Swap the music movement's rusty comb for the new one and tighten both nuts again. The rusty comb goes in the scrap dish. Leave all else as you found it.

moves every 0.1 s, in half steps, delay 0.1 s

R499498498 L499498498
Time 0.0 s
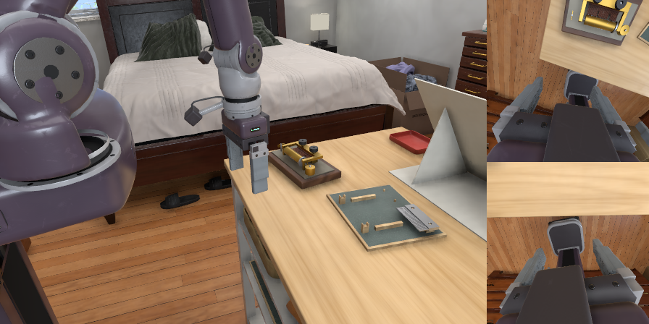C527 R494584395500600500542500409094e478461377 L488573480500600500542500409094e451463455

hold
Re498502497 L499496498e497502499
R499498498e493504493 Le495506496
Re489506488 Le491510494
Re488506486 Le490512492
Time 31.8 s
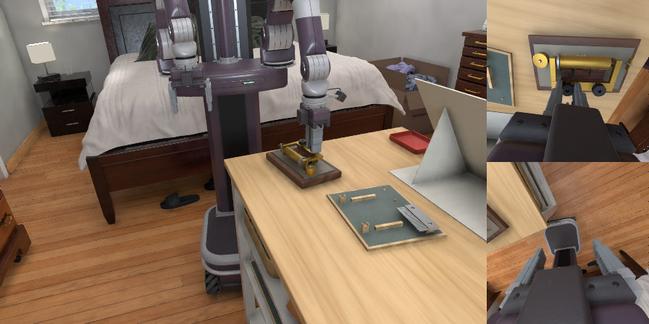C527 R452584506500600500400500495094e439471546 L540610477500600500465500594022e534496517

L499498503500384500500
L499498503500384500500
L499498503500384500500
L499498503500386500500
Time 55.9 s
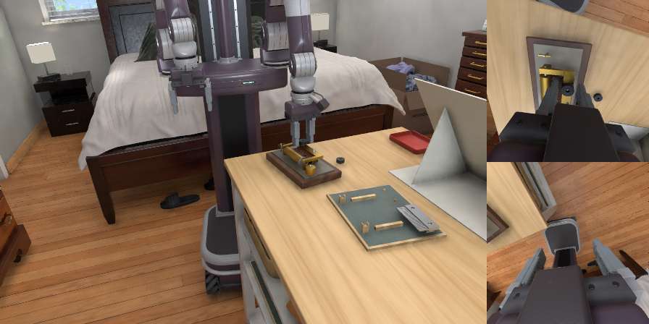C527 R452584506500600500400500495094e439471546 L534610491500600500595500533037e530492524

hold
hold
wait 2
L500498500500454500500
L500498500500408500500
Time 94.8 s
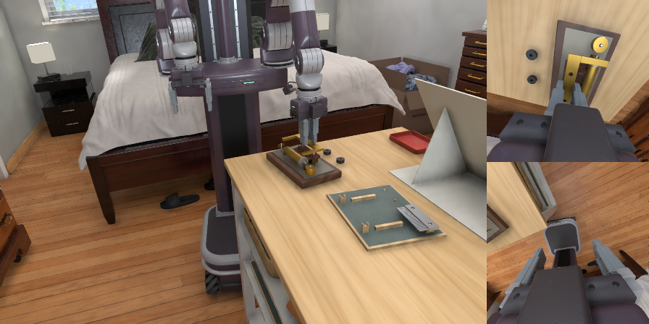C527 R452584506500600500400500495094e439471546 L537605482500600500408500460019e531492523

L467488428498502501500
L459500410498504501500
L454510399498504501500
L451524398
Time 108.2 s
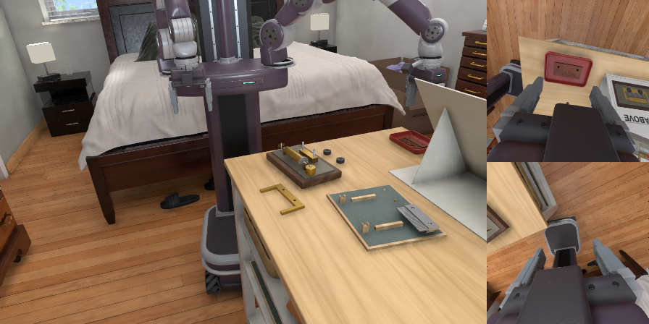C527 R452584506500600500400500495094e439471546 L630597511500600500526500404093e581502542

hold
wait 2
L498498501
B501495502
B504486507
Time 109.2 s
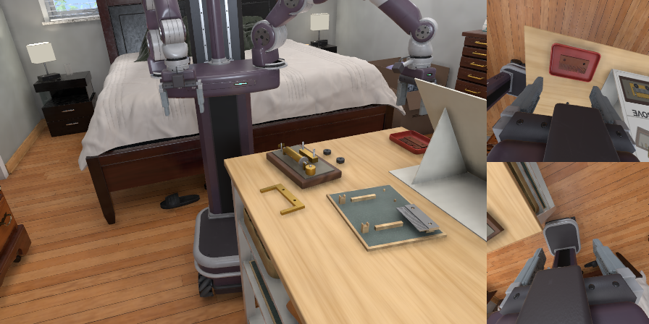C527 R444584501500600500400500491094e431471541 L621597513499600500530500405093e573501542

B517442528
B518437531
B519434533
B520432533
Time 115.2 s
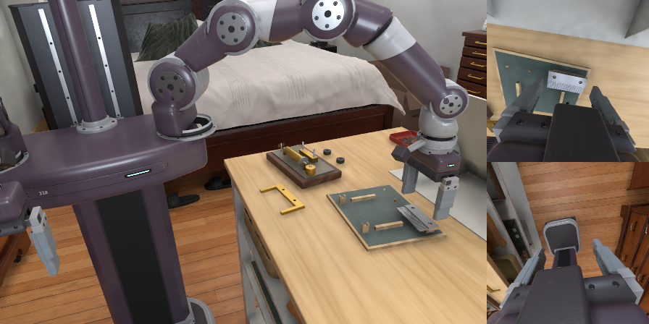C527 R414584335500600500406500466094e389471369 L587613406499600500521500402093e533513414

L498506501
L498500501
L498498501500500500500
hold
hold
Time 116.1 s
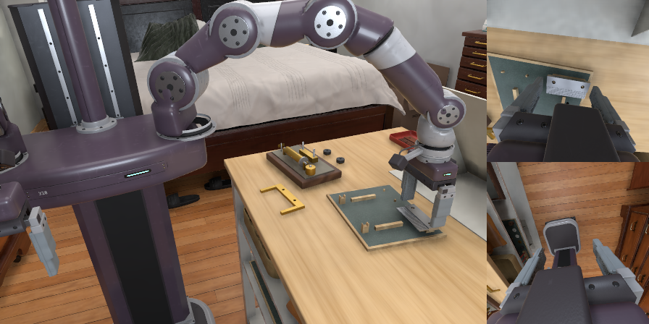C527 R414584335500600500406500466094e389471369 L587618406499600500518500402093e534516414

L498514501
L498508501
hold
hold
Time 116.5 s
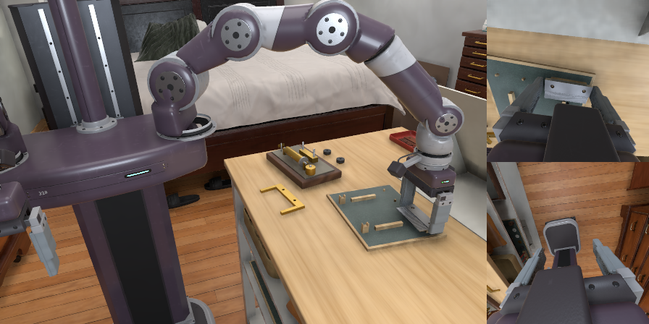C527 R414584335500600500406500466094e389471369 L587622406499600500518500402093e535519414

L498498501500500500483
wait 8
L498500501
hold
hold
L498488501
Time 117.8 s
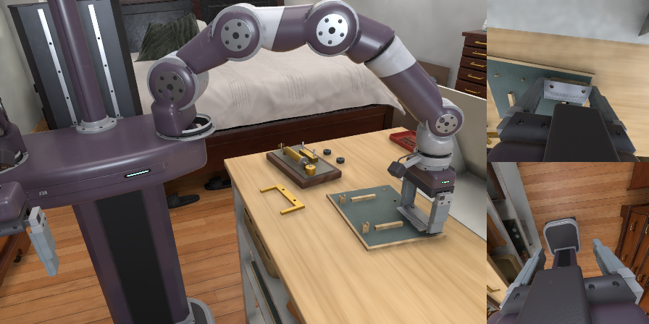C527 R414584335500600500406500466094e389471369 L587622406499600500518500402087e535519414

L497476502
L498470501
L498474501
L498484501
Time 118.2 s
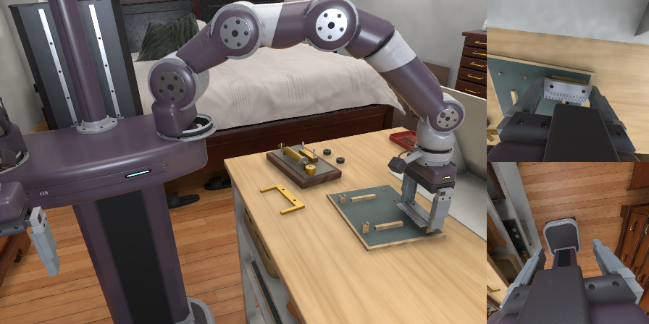C527 R414584335500600500406500466094e389471369 L587619406499600500518500402087e534517415

hold
hold
L498480501
L496462501
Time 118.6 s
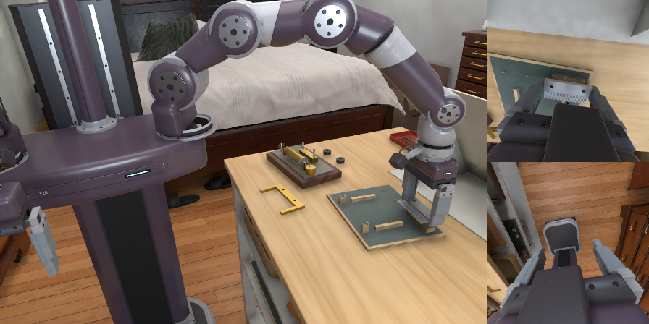C527 R414584335500600500406500466094e389471369 L587617406499600500518500402087e533515415

L496442501
L497430502
L497430502500500500500
L498440501
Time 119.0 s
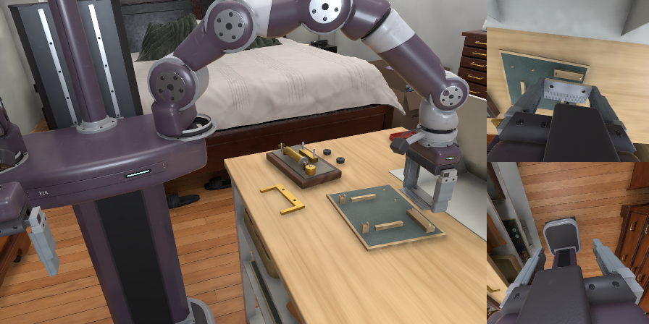C527 R414584335500600500406500466094e389471369 L586607407499600500518500402087e531509415

L498456501
L498468501
L498482501
hold
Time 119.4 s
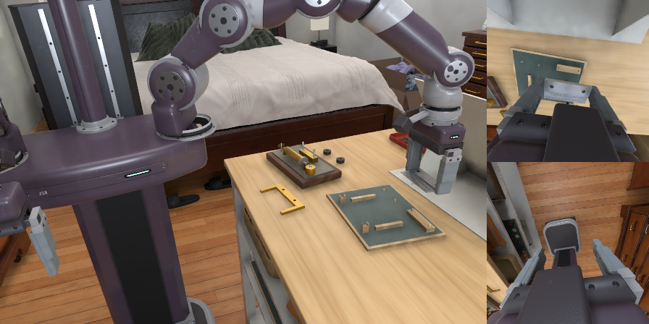C527 R414584335500600500406500466094e389471369 L586598407499600500518500402087e529503415

hold
hold
B496498503
B485492513
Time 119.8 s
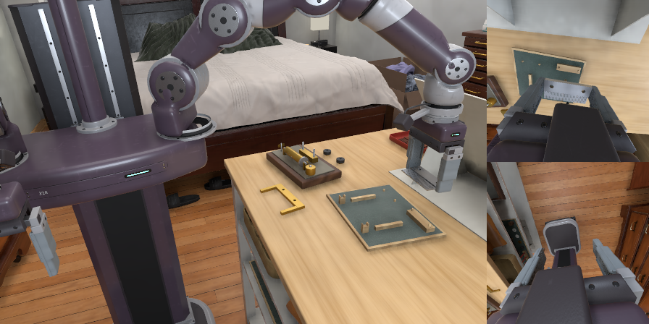C527 R414584335500600500406500466094e389471370 L587597407499600500518500402087e528503416

B471485524
B462479532
B461479532
B469483526
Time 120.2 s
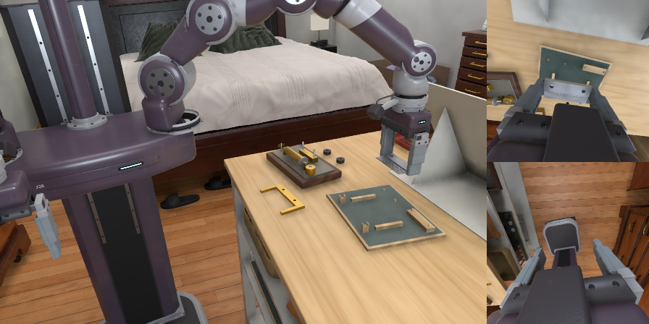C527 R409583345500600500408500460094e384471376 L577597429499600500525500403087e520502430

B483491515
B489498513
B482503525
B469504541
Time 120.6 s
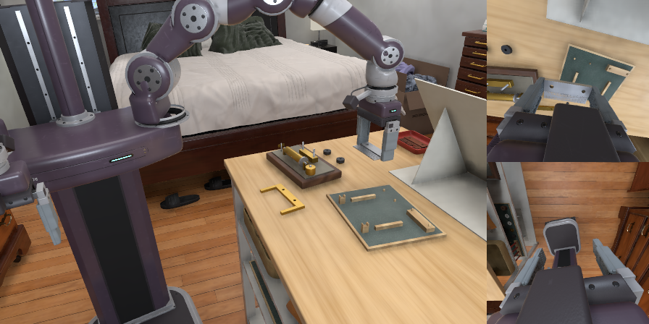C527 R408584350500600501411500455094e380471381 L571597443499600500530501405087e512503443

B460503551
B460503550
B469503539
B485502520
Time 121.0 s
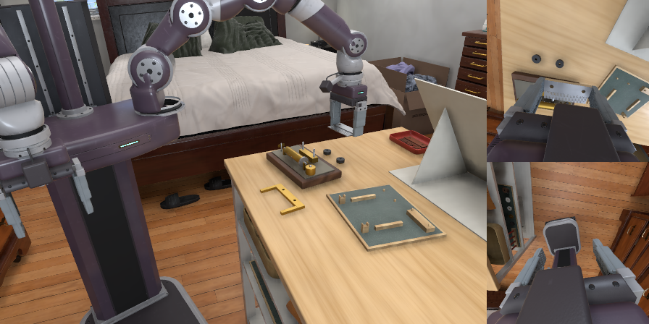C527 R413583370500600499418500443094e381471394 L562596484500600499543499410087e505502472

hold
hold
hold
hold
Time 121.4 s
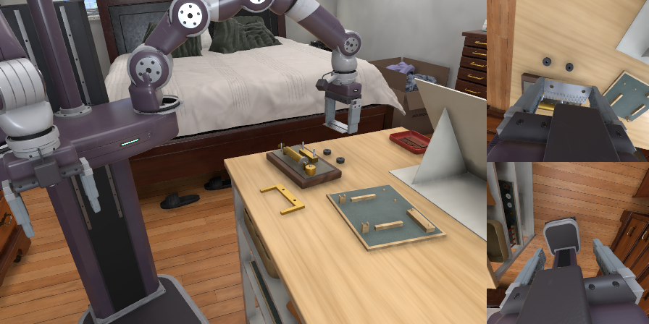C527 R415584369500600500419500442094e382471396 L561597486499600500544501410087e503503479

hold
hold
hold
L486492497
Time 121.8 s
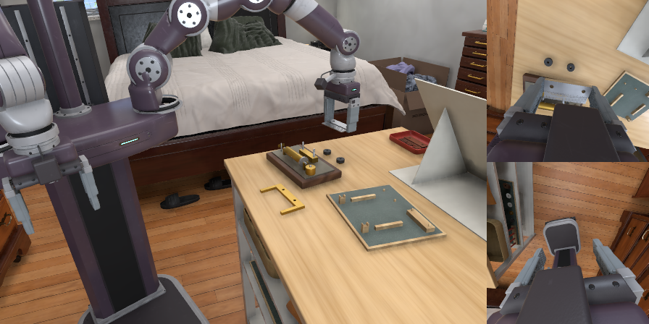C527 R415584370500600500419500441094e382471396 L561597487499600500545500410087e503503479

L472488497500502500500
L448494494500504500500
L428506490500504500500
L418520490500504500500
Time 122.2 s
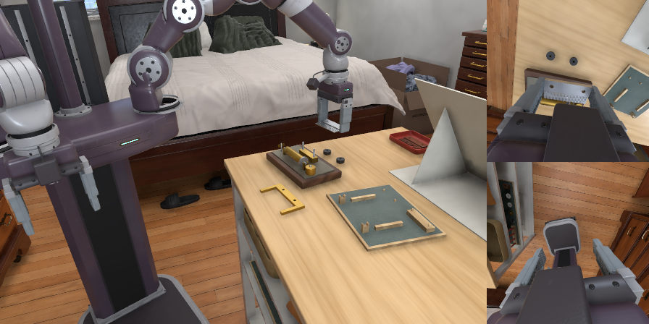C527 R415584370500600500419500442094e382471396 L552597486500600500543500410087e497496478

L421528490500506500500
L435532493
L452532493500504500500
L473526496
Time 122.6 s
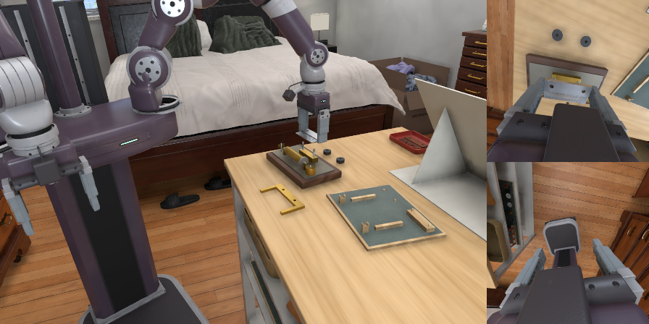C527 R415584370500600500419500442094e382471396 L539603484500600500540500408087e494493478

L488520496
L496512498
L499506498
L500500500500500500500
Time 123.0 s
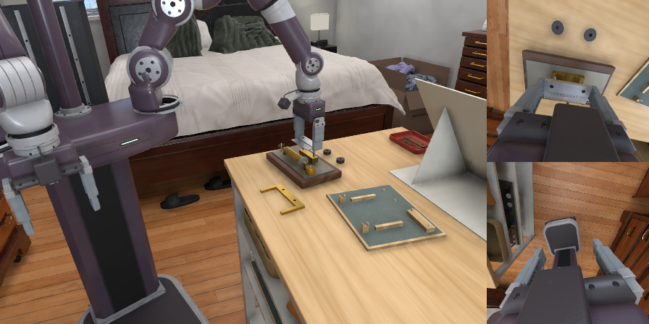C527 R415584370500600500419500442094e382471396 L537608483500600500539500408087e494495478

L497496499
hold
hold
hold
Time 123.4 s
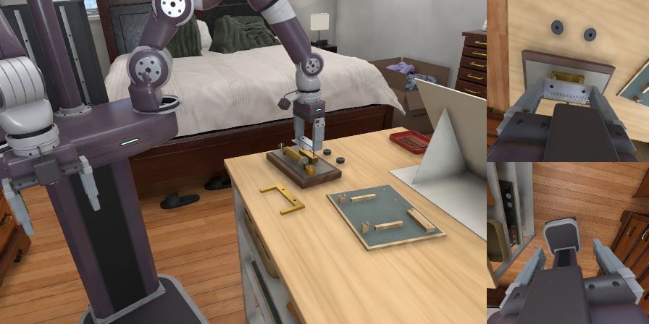C527 R415584370500600500419500442094e382471396 L537608483500600500539500408087e494495478

L498498501
L497500499
L497502499
L497506499
L497508502
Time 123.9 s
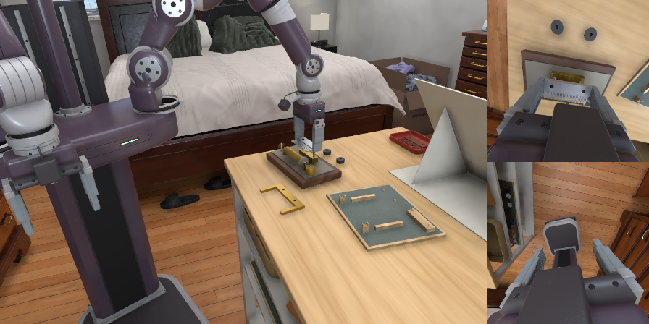C527 R415584370500600500419500442094e382471396 L537609483500600500539500408087e495496478

L497508502
hold
hold
hold
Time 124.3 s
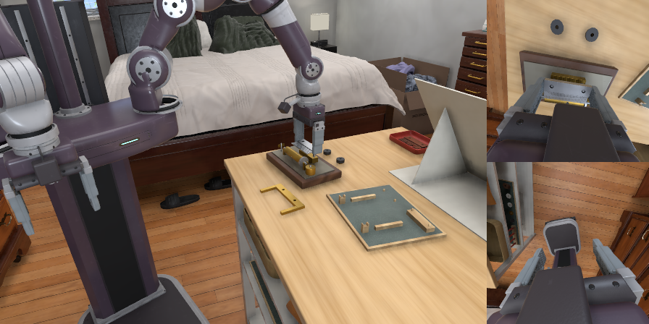C527 R415584370500600500419500442094e382471396 L537610484500600500539500408087e495497478

L497506499
L498516501
L498520501
L497516499
L497510499
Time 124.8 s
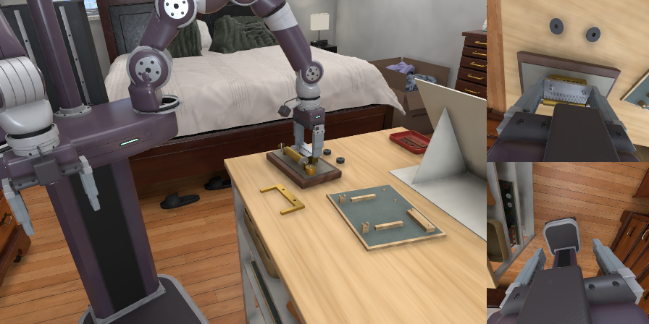C527 R415584370500600500419500442094e382471396 L537613484500600500539500408087e497499478

L497506499
hold
hold
hold
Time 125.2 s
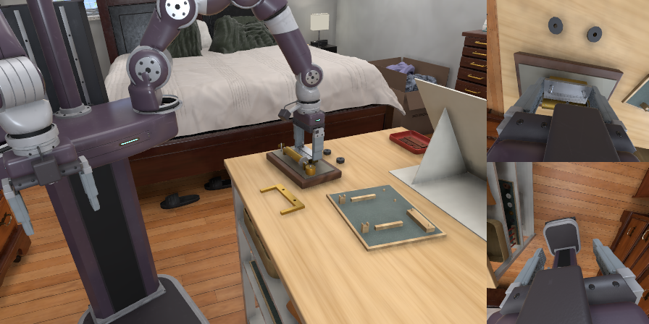C527 R415584370500600500419500442094e382471396 L537615483500600500539500408087e498501478

L497500499500500500514
hold
hold
hold
hold
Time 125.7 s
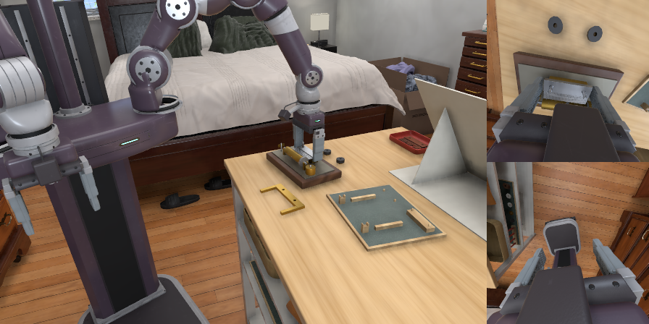C527 R415584370500600500419500442094e382471396 L537615483500600500539500408094e498501478

hold
L497482499
L499466498
L499454498500498500500
L496454498500494500460
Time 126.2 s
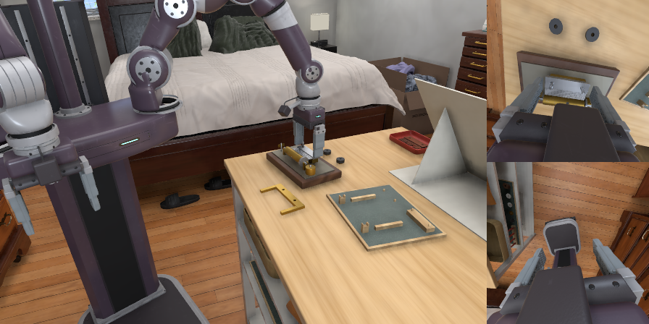C527 R415584370500600500419500442094e382471396 L537611483500600500539500408094e496498478

L492458484500482500460
L486464468500470500460
L477474455500462500475
L473484448500456500500
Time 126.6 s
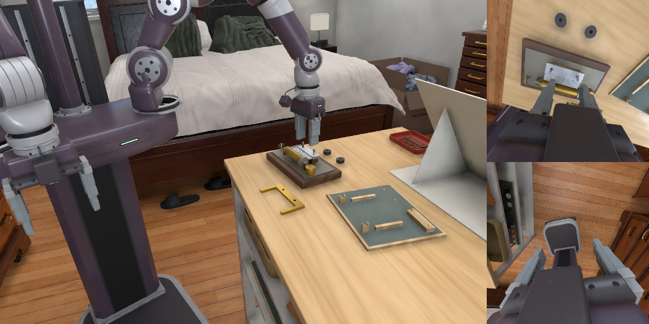C527 R415584370500600500419500442094e382471396 L535603479500600500553500415035e492492476

L472492444498450501500
L474498443498446501500
L474502443498442501500
L474504443500440500500
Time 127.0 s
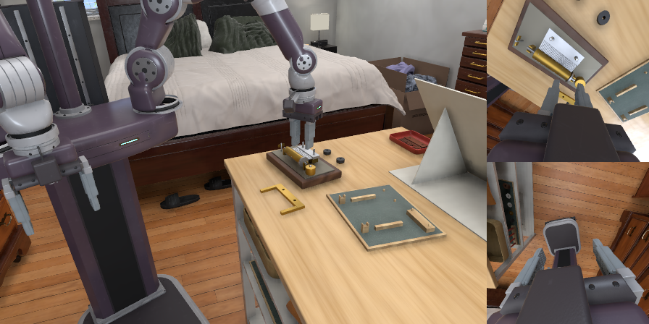C527 R415584370500600500419500442094e382471396 L530602467500600500580500440033e489489469

L471506442500438500500
L469510443500438500500
L469514443497440499500
L471518445497442499500
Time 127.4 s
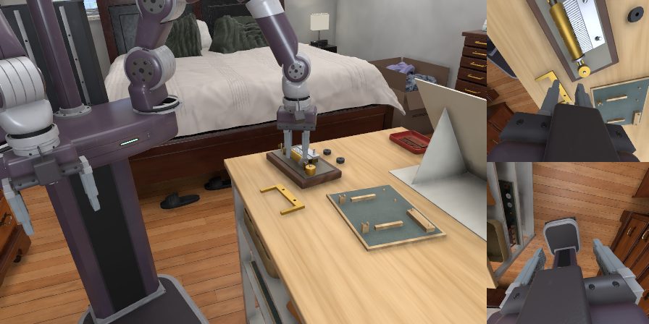C527 R415584370500600500419500442094e382471396 L525604455500600501598500480033e487489462

L474526450497444499500
L474534455500448500500
L480542463500452500500
L487544473499458498500
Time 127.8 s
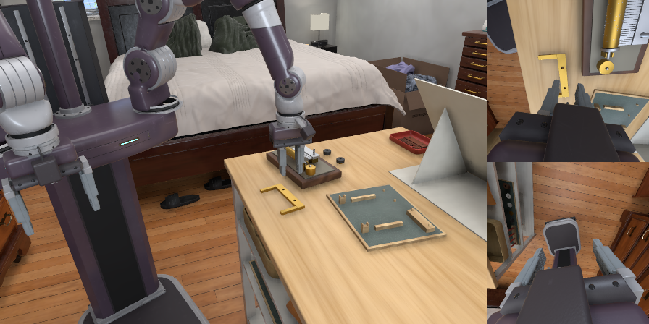C527 R415584370500600500419500442094e382471396 L519612444500600501597500523033e488493453

L493538486497468499500
L495528496497478499500
L498516501
L498506501
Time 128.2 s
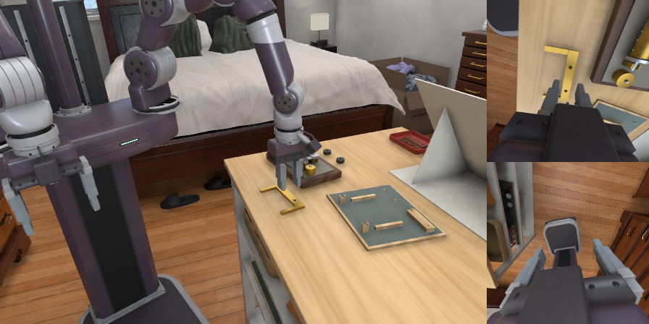C527 R415584370500600500419500442094e382471396 L519619442500600500592500540033e491498452

L497500499500500500500
hold
hold
hold
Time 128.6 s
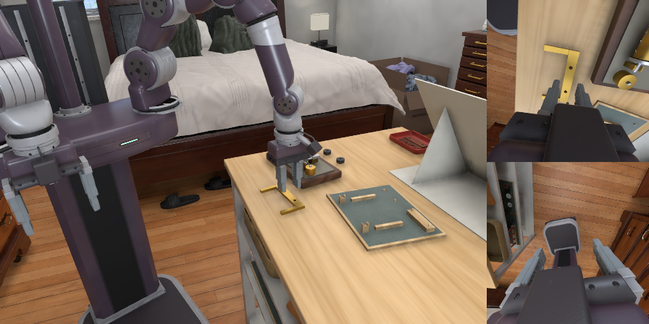C527 R415584370500600500419500442094e382471396 L519619442500600500592500540033e491498451

L497512502
L494524502
L494526502
L498520501
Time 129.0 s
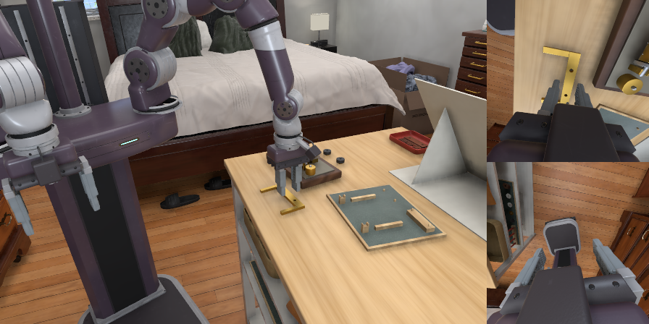C527 R415584370500600500419500442094e382471396 L518623442499600500592501540033e493501451

L498514501
L498510501
hold
hold
